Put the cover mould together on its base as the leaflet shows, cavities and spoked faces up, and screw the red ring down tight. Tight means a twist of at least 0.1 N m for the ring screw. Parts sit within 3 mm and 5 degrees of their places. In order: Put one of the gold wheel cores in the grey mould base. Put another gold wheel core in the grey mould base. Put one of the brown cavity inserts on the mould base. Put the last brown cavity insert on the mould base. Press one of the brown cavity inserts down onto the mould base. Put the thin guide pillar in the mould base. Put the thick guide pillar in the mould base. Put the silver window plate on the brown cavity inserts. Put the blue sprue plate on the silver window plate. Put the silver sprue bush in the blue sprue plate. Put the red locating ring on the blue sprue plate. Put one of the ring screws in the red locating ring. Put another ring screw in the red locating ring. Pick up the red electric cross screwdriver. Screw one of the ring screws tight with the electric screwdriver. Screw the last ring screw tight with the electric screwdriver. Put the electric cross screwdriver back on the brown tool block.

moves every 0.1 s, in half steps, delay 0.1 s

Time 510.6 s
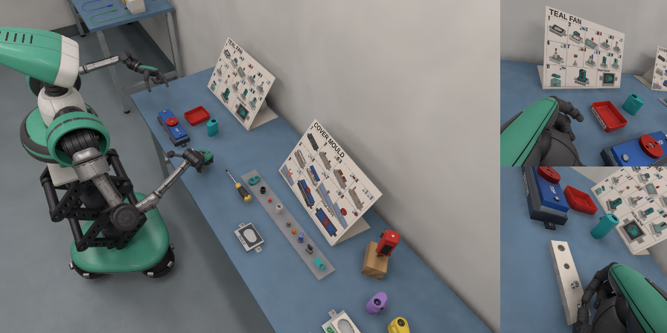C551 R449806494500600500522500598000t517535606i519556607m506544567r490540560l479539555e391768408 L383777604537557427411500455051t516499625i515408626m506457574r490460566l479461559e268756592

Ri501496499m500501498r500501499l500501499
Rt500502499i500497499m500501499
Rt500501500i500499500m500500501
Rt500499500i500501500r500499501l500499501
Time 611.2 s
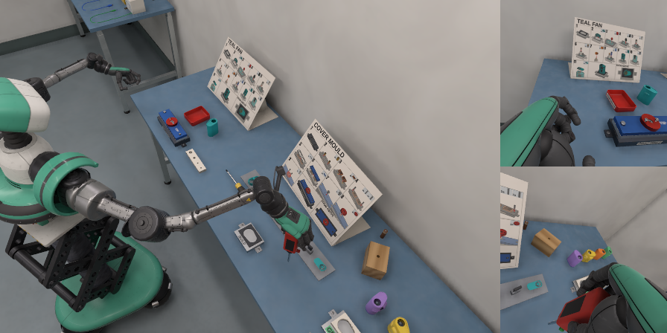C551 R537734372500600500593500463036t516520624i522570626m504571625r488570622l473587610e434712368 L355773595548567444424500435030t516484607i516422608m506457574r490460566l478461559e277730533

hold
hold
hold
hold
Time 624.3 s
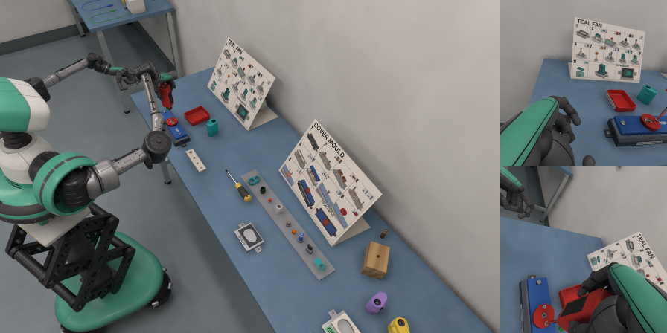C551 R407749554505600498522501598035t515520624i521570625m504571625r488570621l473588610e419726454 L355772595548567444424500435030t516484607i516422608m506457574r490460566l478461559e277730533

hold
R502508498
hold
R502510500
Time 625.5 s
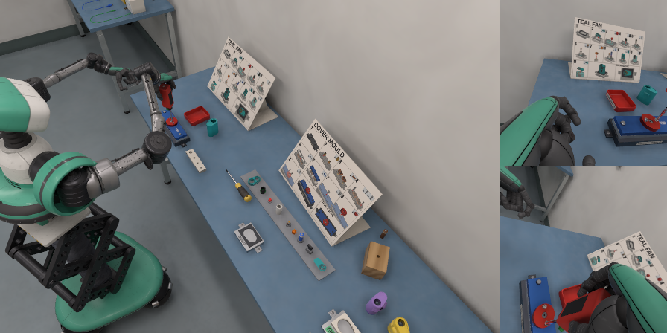C551 R407750554505600498522501598035t515520624i521570625m504571625r488570621l473588610e419726454 L355772595548567444424500435030t516484607i516422608m506457574r490460566l478461559e277730533

R502510500
hold
hold
hold
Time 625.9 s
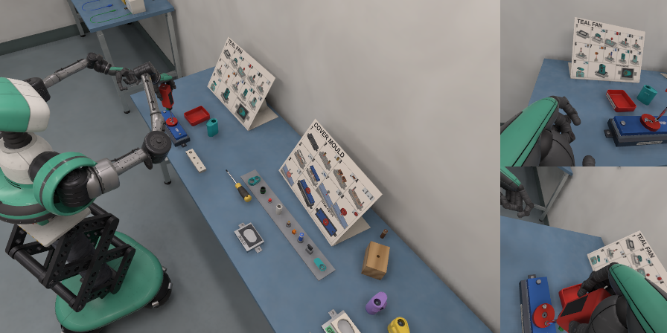C551 R407750554505600498523501597035t515520624i521570625m504571625r488570621l473588610e419726454 L355772595548567444424500435030t516484607i516422608m506457574r490460566l478461559e277730533

hold
hold
Rm501489496
hold
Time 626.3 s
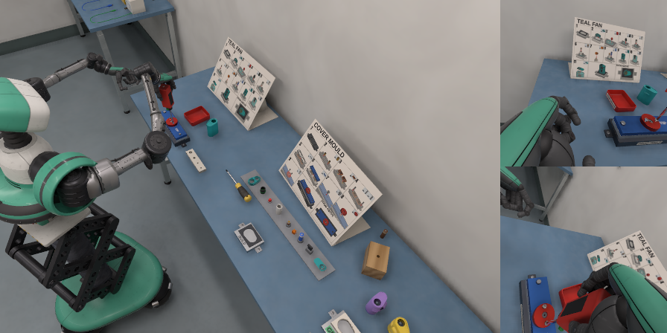C551 R407750554505600498523501597035t515520624i521570625m504571625r488570621l473588610e419726454 L355772595548567444424500435030t516484607i516422608m506457574r490460566l478461559e277730533

R502510498
hold
hold
hold
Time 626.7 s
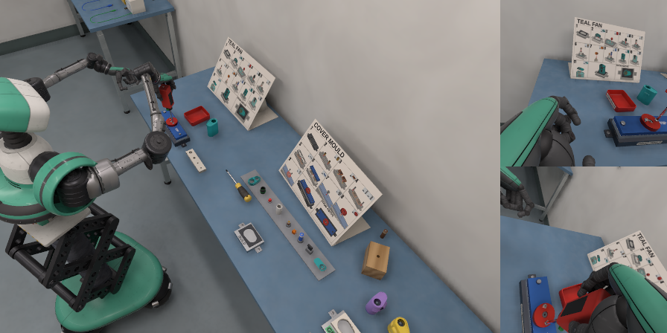C551 R407750554505600498523501597035t515520624i521570625m504571625r488569621l473588610e419726454 L355772595548567444424500435030t516484607i516422608m506457574r490460566l478461559e277730533

hold
hold
hold
R502510500
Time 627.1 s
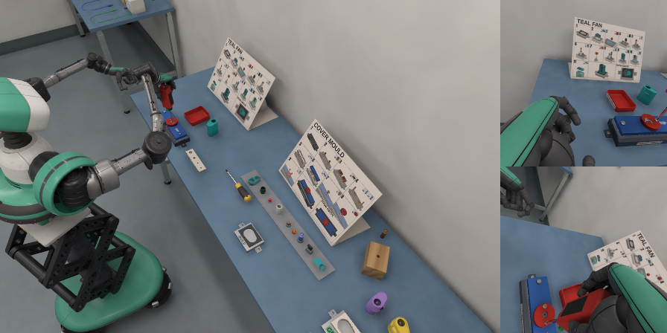C551 R407750554505600498523501597035t515520624i521570625m504571625r488569621l473588610e419726454 L355772595548567444424500435030t516484607i516422608m506457574r490460566l478461559e277730533

hold
hold
hold
hold
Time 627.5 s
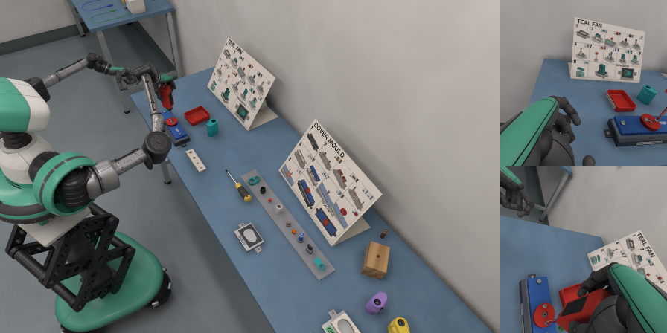C551 R407750554505600498523501597035t515520624i521570625m504571625r488569621l473588610e419726454 L355772595548567444424500435030t516484607i516422608m506457574r490460566l478461559e277730533

hold
hold
hold
R502510500t505532490i499484495r500496499
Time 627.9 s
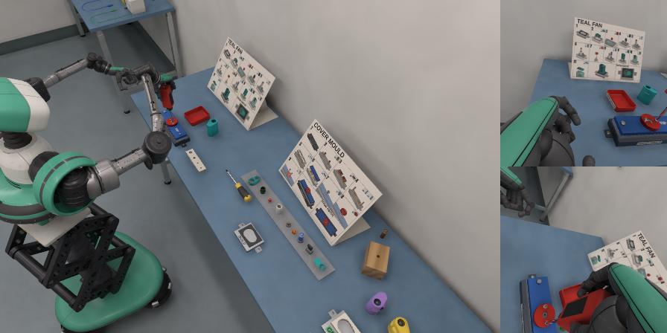C551 R406750554505600498522501598035t511520624i521568625m504571625r488571622l473588610e419726454 L355772595548567444424500435030t516484607i516422608m506457574r490460566l478461559e277730533

hold
hold
Rt510533490i498486496r500495499
hold
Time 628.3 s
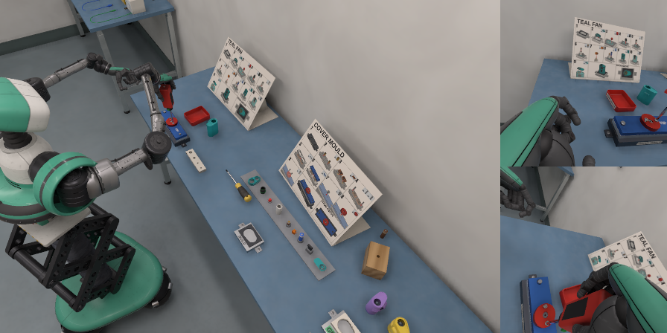C551 R406750554505600498521501598035t508519624i521567625m504571625r488573622l473588610e419727454 L355772595548567444424500435030t516484607i516422608m506457574r490460566l478461559e277730533

Rt513533490r500495499
hold
Rt516534490
R504510498498506502500
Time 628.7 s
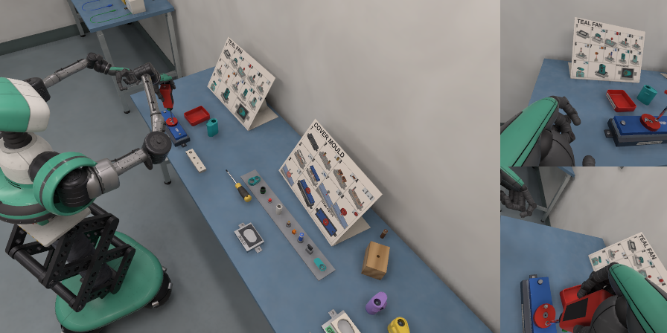C551 R406750554505600498521501598035t506519623i521567625m505571625r488574622l473588610e419727454 L355772595548567444424500435030t516484607i516422608m506457574r490460566l478461559e277730533

Rt519534490m500489496
hold
Rt521535489r499494499
R504510500500506500500
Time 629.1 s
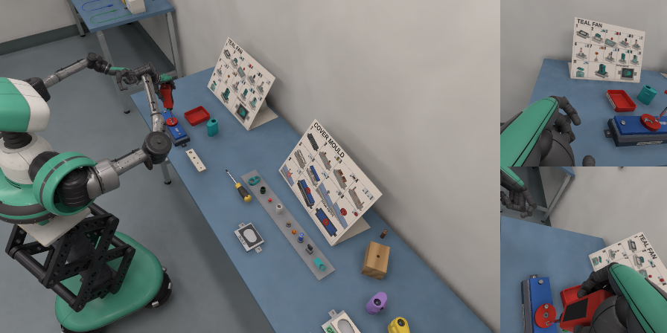C551 R406750554505600498521501598035t506519623i521567625m505571625r488574622l473588610e419727454 L355772595548567444424500435030t516484607i516422608m506457574r490460566l478461559e277730533

Rt522535489
hold
R504510500t523535489
hold
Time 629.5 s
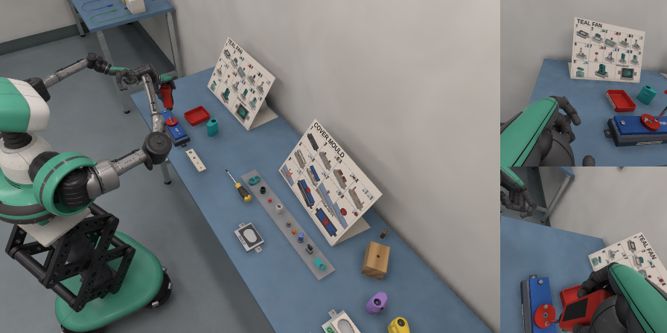C551 R406750554505600498521501598035t508519624i521568625m505571625r488574621l473588610e419727454 L355772595548567444424500435030t516484607i516422608m506457574r490460566l478461559e277730533

hold
hold
hold
hold
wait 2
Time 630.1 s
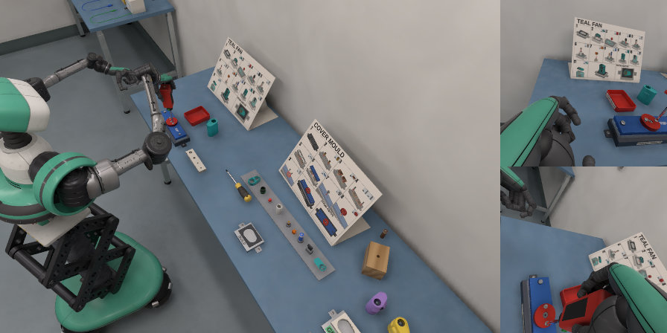C551 R406750554505600498521501598036t509519624i521568625m505571625r488573621l473588610e419727454 L355772595548567444424500435030t516484607i516422608m506457574r490460566l478461559e277730533

R502508500
hold
hold
R504510500
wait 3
R502508498498494500500
R502508496498480500500
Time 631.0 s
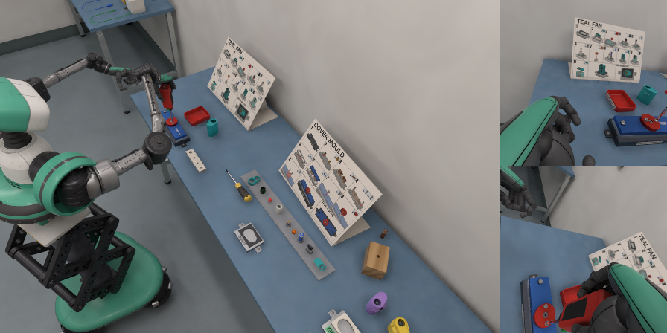C551 R406750554505600498520501598036t510519624i521568625m505571624r488573621l473588610e420727453 L355772595548567444424500435030t516484607i516422608m506457574r490460566l478461559e277730533

R502508496500472500500
R501506494500470500500
R499506494498468500500
R499506494498468500500t515533488i498482495r500497500
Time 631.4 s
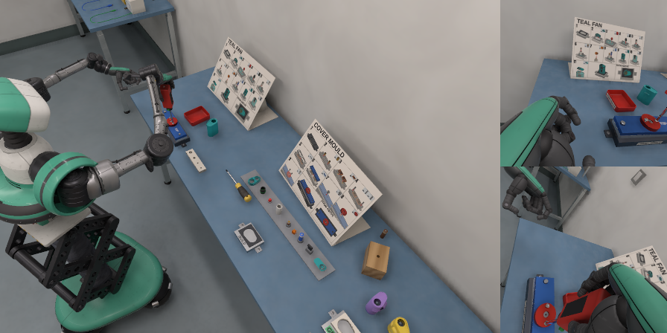C551 R407750553505600499498501600035t518521624i521571625m504571624r487570621l473588610e421728452 L355772595548567444424500435030t516484607i516422608m506457574r490460566l478461559e277730533

R500506496500468500500
R502504496500470500500t507531490i499480495m500490497r501497500
R502504496498480500500
Rt501529490m500492497r500497499
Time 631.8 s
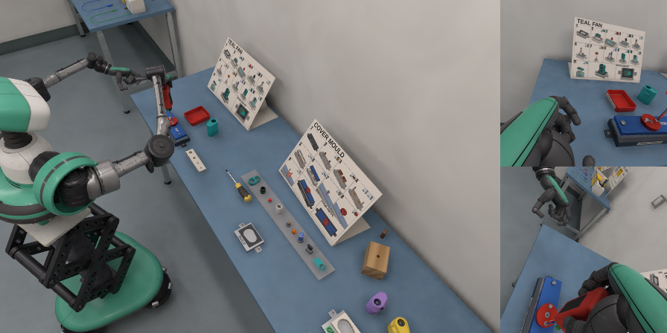C551 R407750553506600500475501597033t526522624i520572626m504569624r488567621l473588610e421728451 L355773595548567444424500435030t516484607i516422608m506457574r490460566l478461559e277730533

Rt499529490r500497500
Rt498528491i500479494r500498500
Rt497529491r500498500
R500496498t496529491r500497499
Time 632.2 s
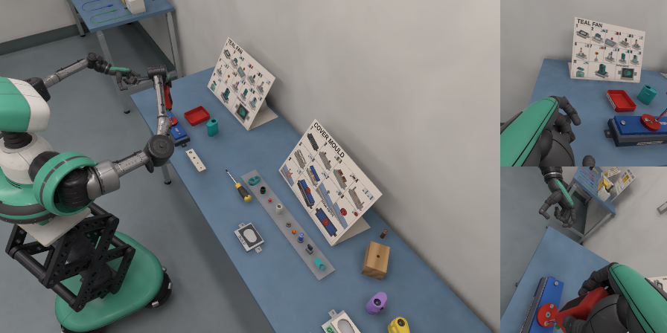C551 R407750552506600500474501596033t525523624i520572626m503569624r488565621l473588610e421728452 L355772595548567444424500435030t516484607i516422608m506457574r490460566l478461559e277730533

R500482498
R498472502500504500500t495529490
R495466509500512500500t494530490
R491478513500518500500
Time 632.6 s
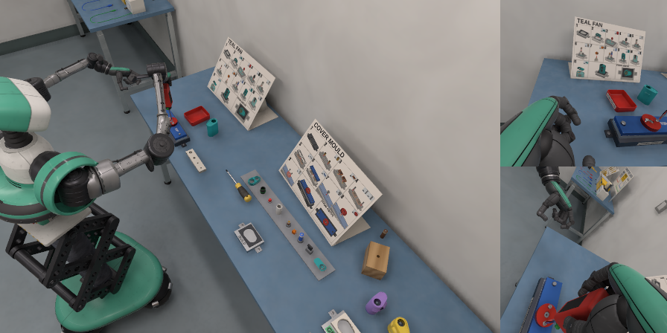C551 R407747553505600500476501597033t524522624i520571625m503569624r488565621l473588610e421727452 L356773595548567444424500435030t516484607i516422608m506457574r490460566l478461559e277730533

R491488515500522500500t493530490
R492498517500522500500
R492498517500522500500
R492498517500522500500t494530490m502491497
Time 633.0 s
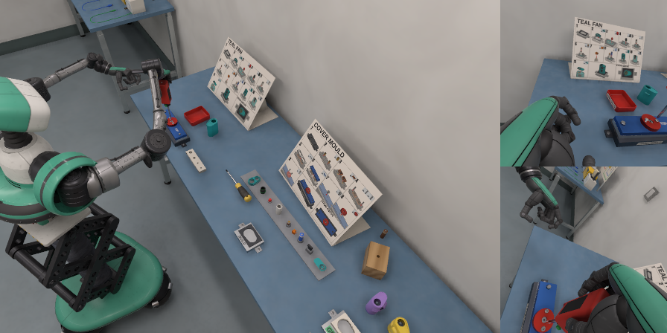C551 R405746556505600498491502600034t520521624i520571625m503570624r487566621l473588610e419725455 L355773595548567444424500435030t516484607i516422608m506457574r490460566l478461559e277730533

R489496515500522498500
R491498515500524498500
R491498515502522500500i500482495
R491498515502522500500
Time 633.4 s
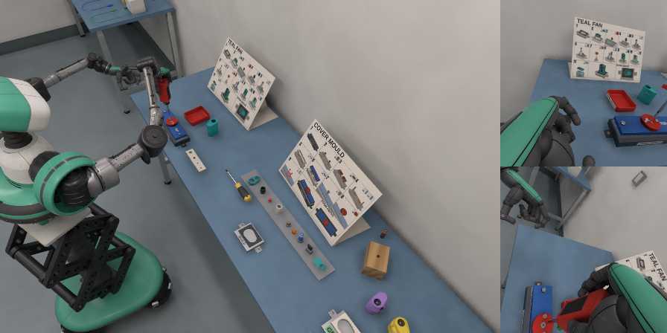C551 R403746560505600497509502600035t517521624i521570625m504570625r487568622l473588610e415723459 L355773595548567444424500435030t516484607i516422608m506457574r490460566l478461559e277730533

R491498515500520500500
R493500513500518500500e485486512
R495504511500514500500t496531490r501494498
R496506504500510498500
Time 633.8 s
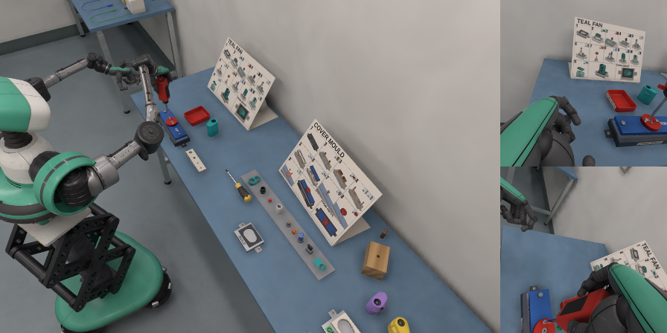C551 R402747563504600497520502598035t517521624i521570625m504571625r487568622l473588610e412722461 L355773595548567444424500435030t516484607i516422608m506457574r490460566l478461559e277730533

hold
hold
hold
R500498500
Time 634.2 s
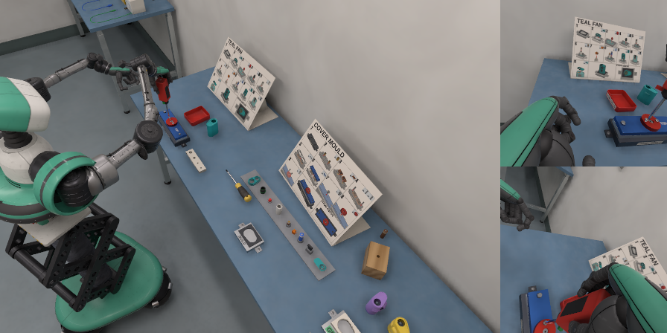C551 R402748563505600496523502597035t515520624i521570625m504571625r488569622l473588610e411721461 L355773595548567444424500435030t516484607i516422608m506457574r490460566l478461559e277730533

R502498502
R504500502
R502502500
R500504498
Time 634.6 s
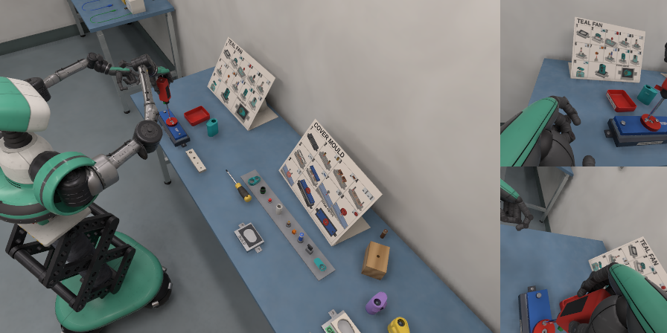C551 R403748563505600496523502597035t515520624i521570625m504571625r488569622l473588610e411721462 L355773595548567444424500435030t516484607i516422608m506457574r490460566l478461559e277730533

R498502498
R500502500
R500504500
R500506498
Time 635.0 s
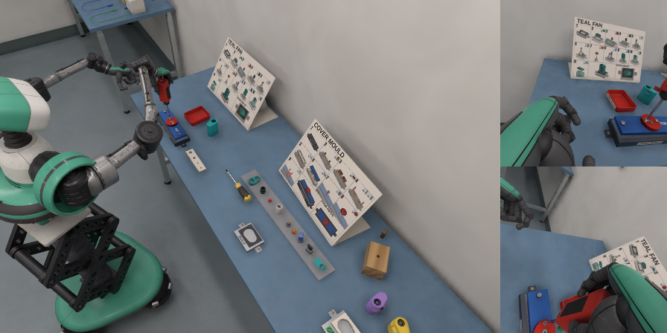C551 R403749563505600497523502597035t515520624i521569625m504571625r488569622l473588610e411722461 L355773595548567444424500435030t516484607i516422608m506457574r490460566l478461559e277730533

R500496498
hold
hold
hold
